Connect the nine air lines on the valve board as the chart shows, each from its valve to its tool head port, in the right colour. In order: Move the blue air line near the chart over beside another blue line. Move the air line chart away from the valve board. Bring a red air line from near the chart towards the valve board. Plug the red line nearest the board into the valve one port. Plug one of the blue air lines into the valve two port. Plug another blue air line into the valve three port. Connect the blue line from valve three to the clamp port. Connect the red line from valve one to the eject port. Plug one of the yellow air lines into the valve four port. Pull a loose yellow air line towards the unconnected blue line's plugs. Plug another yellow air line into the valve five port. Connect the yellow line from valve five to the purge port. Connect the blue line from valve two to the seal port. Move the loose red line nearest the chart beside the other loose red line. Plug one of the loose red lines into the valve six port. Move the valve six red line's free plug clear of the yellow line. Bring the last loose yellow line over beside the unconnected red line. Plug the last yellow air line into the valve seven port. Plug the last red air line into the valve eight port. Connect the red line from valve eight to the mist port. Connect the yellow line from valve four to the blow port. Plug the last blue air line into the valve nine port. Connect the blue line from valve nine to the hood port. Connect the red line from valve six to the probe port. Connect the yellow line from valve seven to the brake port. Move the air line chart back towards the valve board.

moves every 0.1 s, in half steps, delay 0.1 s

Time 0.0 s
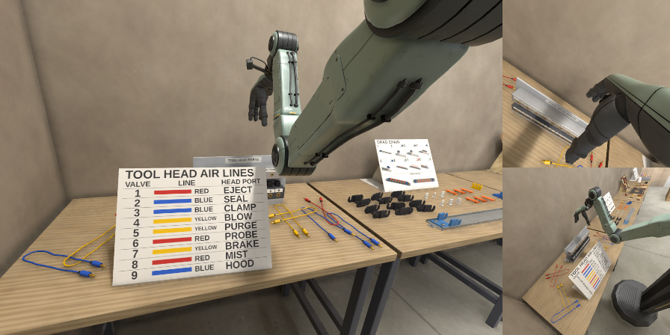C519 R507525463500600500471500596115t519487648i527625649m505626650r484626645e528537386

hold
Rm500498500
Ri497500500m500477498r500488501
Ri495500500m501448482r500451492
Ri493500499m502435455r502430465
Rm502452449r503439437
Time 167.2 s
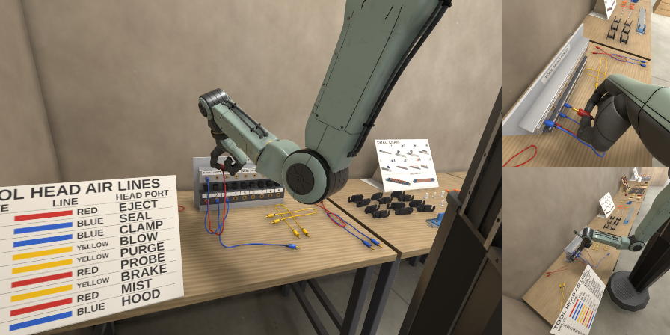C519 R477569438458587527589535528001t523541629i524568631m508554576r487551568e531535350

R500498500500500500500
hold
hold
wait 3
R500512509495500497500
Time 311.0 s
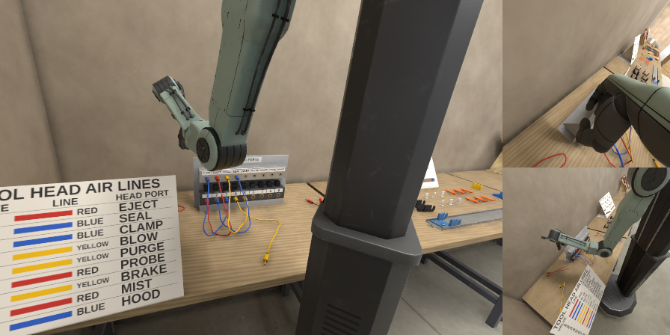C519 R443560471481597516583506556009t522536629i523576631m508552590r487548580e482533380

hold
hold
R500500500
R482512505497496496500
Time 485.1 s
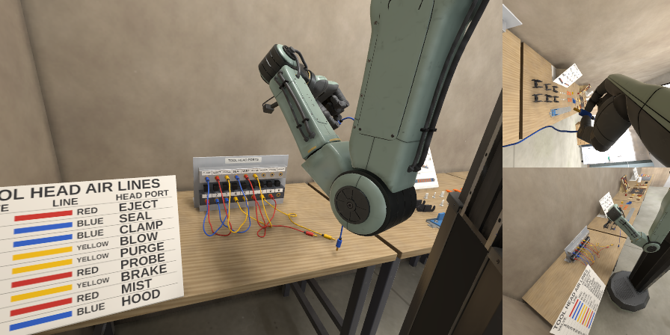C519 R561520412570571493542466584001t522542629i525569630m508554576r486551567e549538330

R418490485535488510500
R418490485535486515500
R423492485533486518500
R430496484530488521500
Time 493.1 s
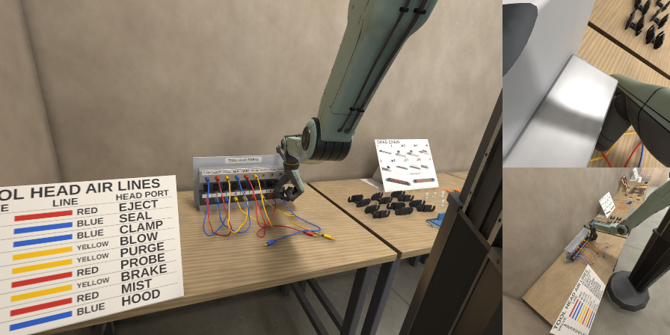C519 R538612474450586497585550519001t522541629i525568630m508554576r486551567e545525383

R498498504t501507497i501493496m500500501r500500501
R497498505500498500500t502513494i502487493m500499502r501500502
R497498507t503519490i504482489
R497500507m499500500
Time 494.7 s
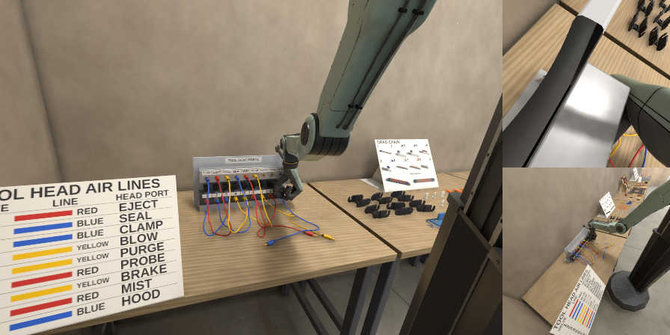C519 R536612477449586496584550520000t521544628i525569630m508554576r487551568e545523387

hold
hold
R497496505t503509496i502489495
R500498500t500499500i500499500
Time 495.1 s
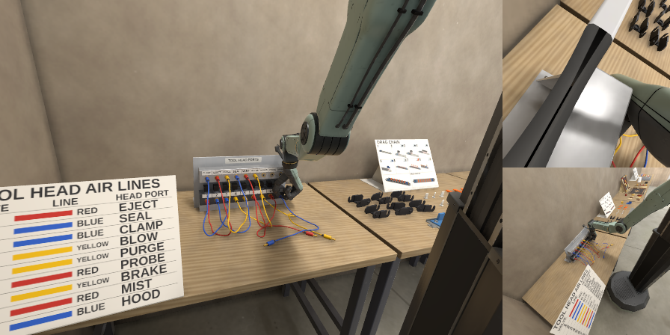C519 R536612477449586496584550520000t521544628i525569630m508554576r487551568e544523387

R500498500i500501500
hold
Rt500500499i500500499
Rt500499499i500500499
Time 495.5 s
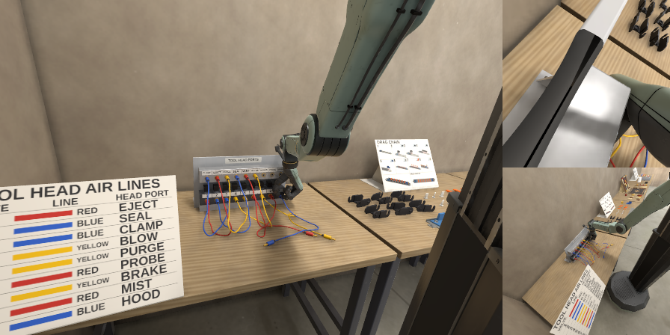C519 R536611477449586497584550520001t521542628i525571631m508554576r487551568e545523386

Rt500495500i500504499m500500501r500500501
R501498498t501493501i499506499m500499506r500498506
R510486494i499506500m500498509r500499506
R520472490t501497501i499503501m500498509r500499506
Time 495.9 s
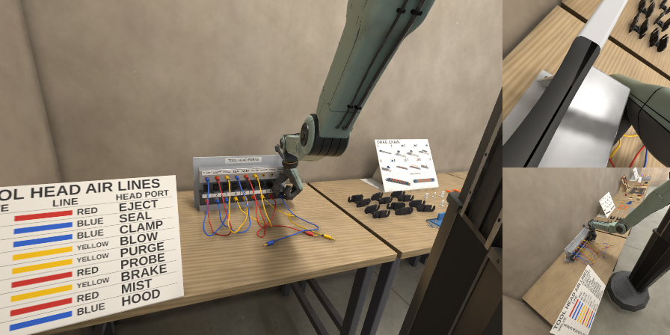C519 R537611477450586496584550520009t521537628i524575630m508553580r487550571e545523386

R527464486t501501500m500500507r500499506
R527460482504500502500t500501500i500499500r500499505
R519454469505500504500m500500503r500499504
R513446460505500504500
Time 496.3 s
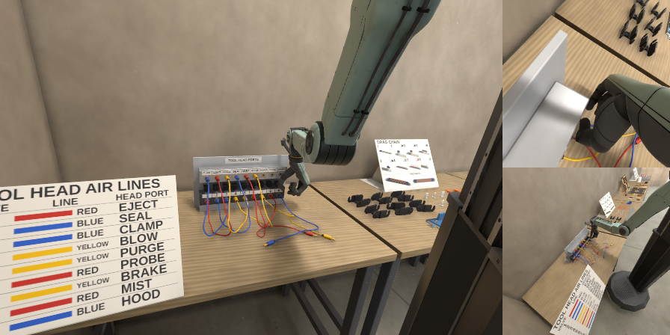C519 R542602473449586498584550521010t522536629i524577631m508553588r487549578e547527380

R493446446505498503500
R468452432506498501500
R457462433504498500500
R459478447502498501500
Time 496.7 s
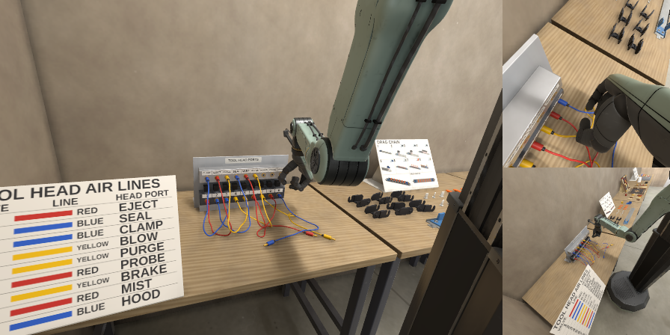C519 R539591461448586502583550524009t522536629i524576630m508552590r487548579e547533364

R472492467
R487498485499500502500
hold
hold
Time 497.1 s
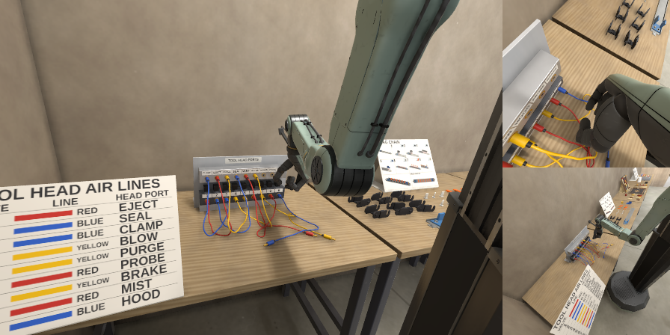C519 R534589455448586503583550525009t522536629i524576630m508552590r487548579e546535356

hold
R501498489504490500500
R504498478507478499500
R506498461512466499500
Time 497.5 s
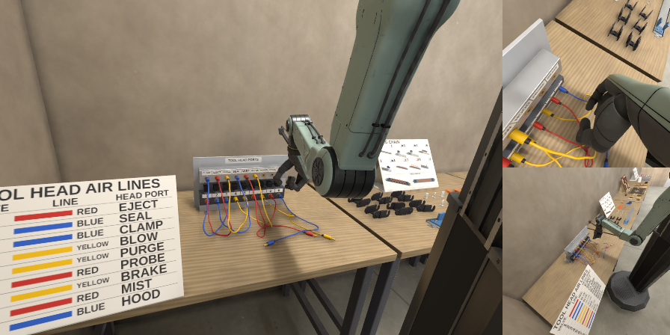C519 R534589453448585502582549530009t522536629i524576630m508552590r487548579e546535355

R504496451517458497500
R503498442518452495500
R502500436520448496500
R500504436520446494500
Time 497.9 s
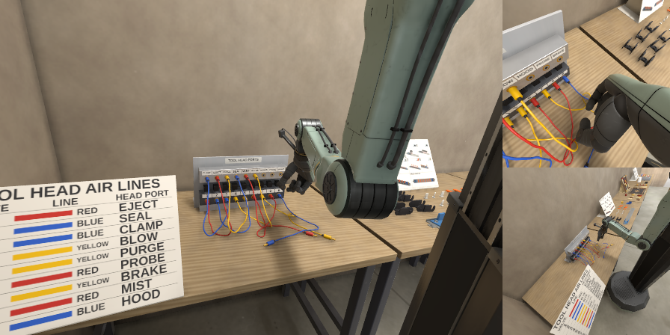C519 R536588442451587495567541561009t522536629i524576630m508552590r487548579e547538340

R498508435519446493500
R494514437519446493500
R492520438519446493500
R488526441519446493500
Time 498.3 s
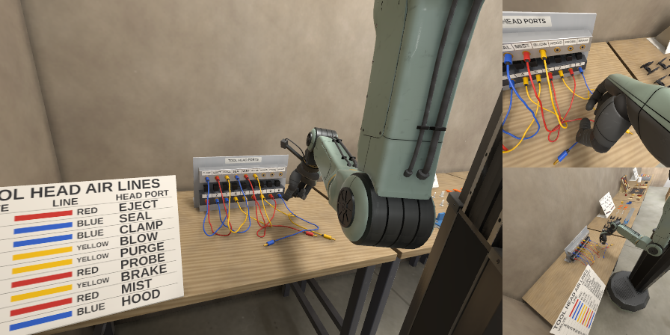C519 R535590427460591489537527589009t522536629i524576630m508552590r487548579e547537321

R486532445520446492500
R481538451518446491500
R475544459517446493500
R472550471517446493500
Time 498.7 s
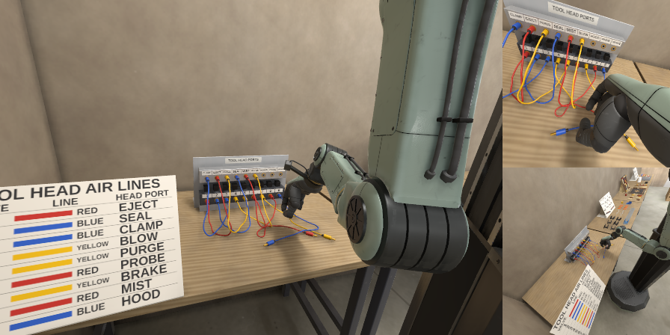C519 R532598416471595488498512599009t522536629i524576630m508552590r487548579e545535308

R472552480515446492500
R475550488515450492500
R481546493513454491500
R487534496510464494500
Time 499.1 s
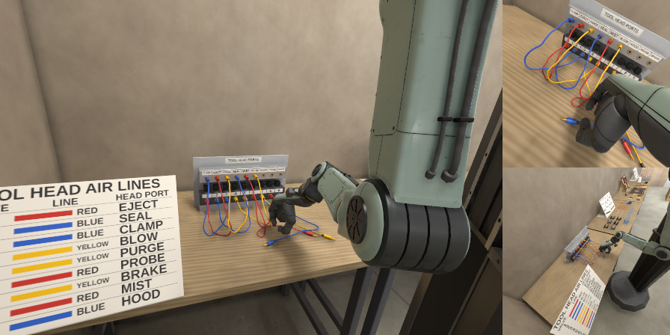C519 R526609411482598490459502591009t522536629i524576630m508552590r487548579e544534308

R492520498506476496500
R497510501
hold
R500500500500500500500
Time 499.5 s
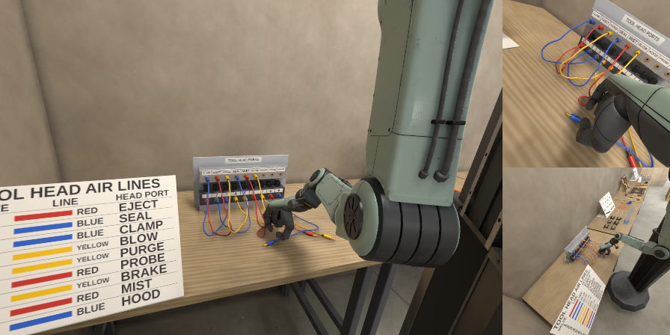C519 R525614411487599491446500584009t522536629i524576630m508552590r487548579e545535311

hold
R500502500
R497512496
R492522494
R492530494
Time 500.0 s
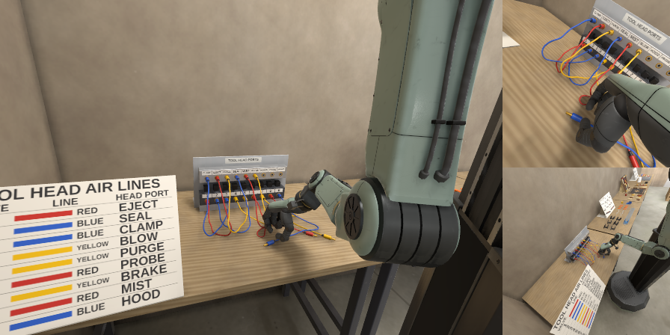C519 R525615411487599491446500584009t522536629i524576630m508552590r487548579e545535311

R495530497
R498528499
R500524500
R500514500
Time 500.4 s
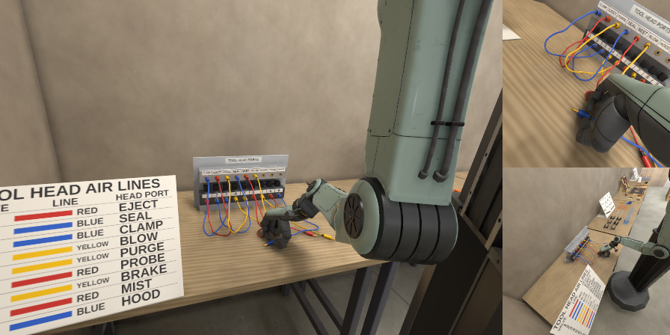C519 R524622410487599491446500584009t522536629i524576630m508552590r487548579e546536312

hold
hold
Ri500498500
Rt500504500i500495500
hold
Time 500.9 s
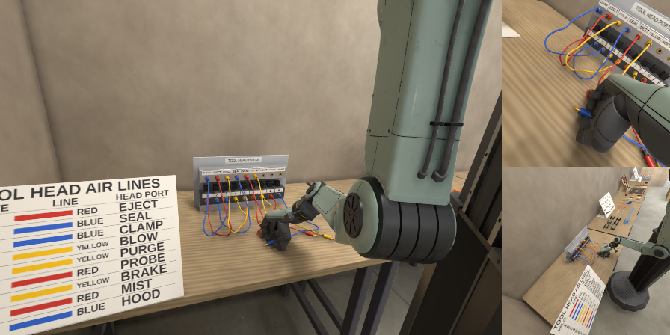C519 R524623410487599491446500584008t522536628i524575630m508552590r487548579e546536313

Ri500495500
Rt500502500i500495500
Ri500495500
Rt500498500i500499500
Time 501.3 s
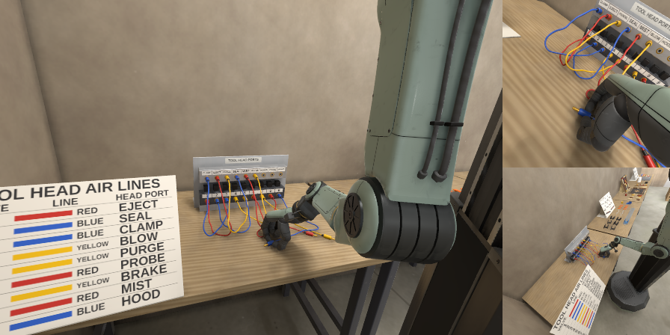C519 R524623410487599492446500584002t522540629i524570631m508552590r487548579e546536313

Rt500501499i500499499m500500499r500500499
Rt501503498i501497498m500500496r500500496
Rt501505497i501496497
R500498500t501504498m500500496r500500496
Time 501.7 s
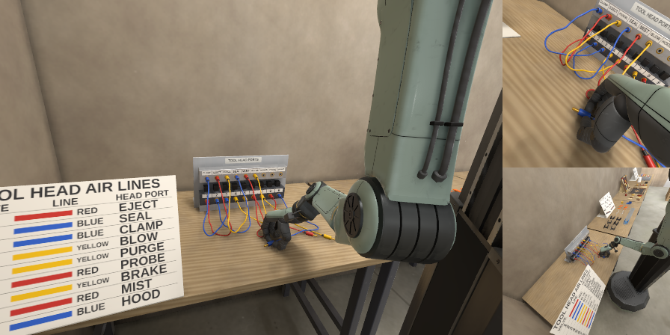C519 R524623410487599491446500584001t522540628i525569630m508552587r487549577e546536312

R500494500t501506498i501495498m500500496r500500497
R500488500m500500496r500500497
R500480500m500500496r500501497
R500474500m500500496r500501497
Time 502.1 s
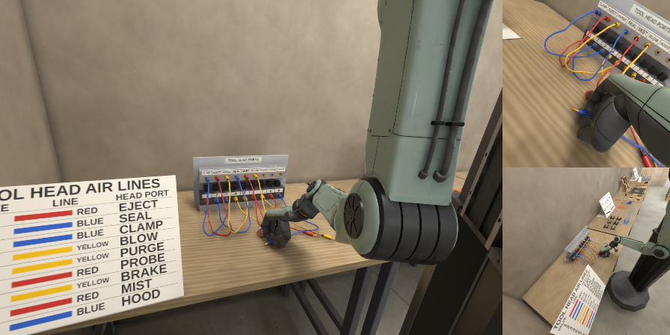C519 R524621410487599492446500584000t523541628i525568630m508552582r487549573e546536312

R500470500
R501470498i500494498m500500496r500501497
R500474500
R500480500
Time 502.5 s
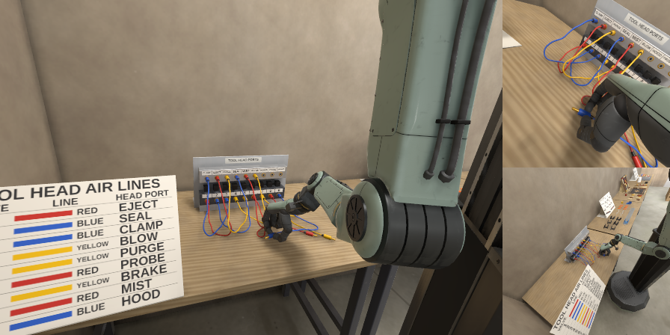C519 R524615410487599492446500584000t523541628i524568631m508552578r487550569e545535310

R500488500i501495497m500502499r500502498
hold
hold
R500484504499508502500
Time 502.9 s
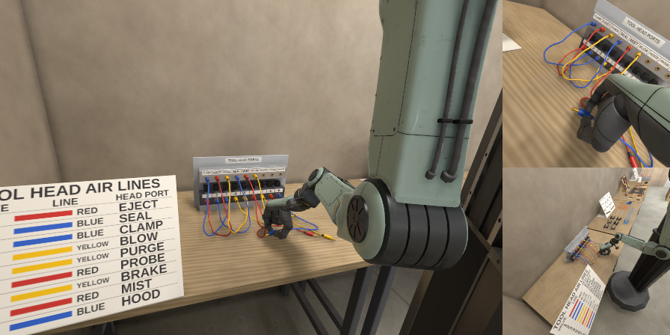C519 R524613410487599491446500584001t523541628i524568630m508554576r487552567e545535309

R501468507496518503500
R504448511495530502500
R507434514492538503500
R508426521492544503500
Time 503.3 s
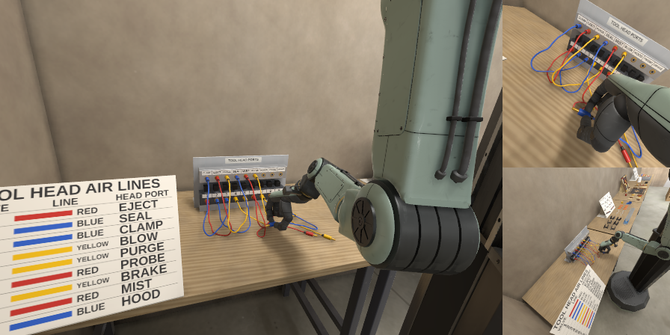C519 R524604412484598491462502592001t523541628i524568630m508554576r487552567e546534307

R507426528492546503500
R506434538492548503500
R504442548490548502500
R502448556490548502500
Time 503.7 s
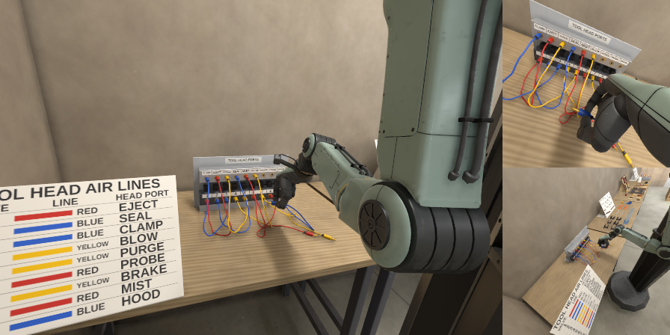C519 R526588419478597492497508600001t523541628i524568630m508554576r487552567e548534307

R501456563493548501500
R498462565493550501500
R495464566491550500500
R494466568492550498500
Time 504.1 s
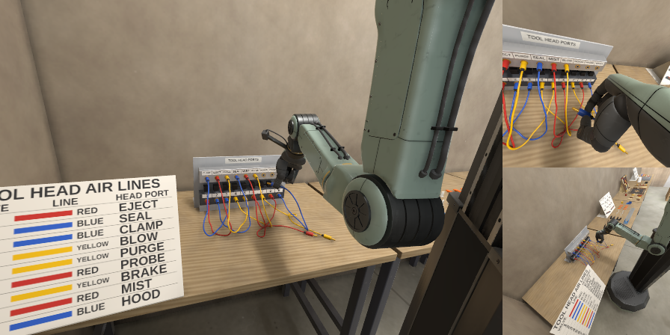C519 R525579433474596495534514593001t523541628i524568630m508554576r487552567e549537321

R494466568495550497500
R495470562495546497500
R496472556495542497500
R495478542496534498500
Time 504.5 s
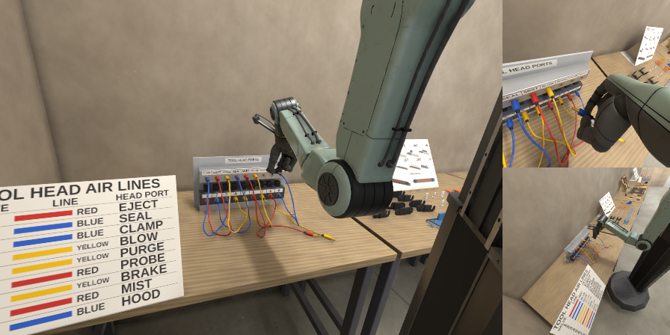C519 R524572448474597500565518574001t523541628i524568630m508554576r487552567e545537341

R495484529499524497500
R498492514499512497500
hold
hold
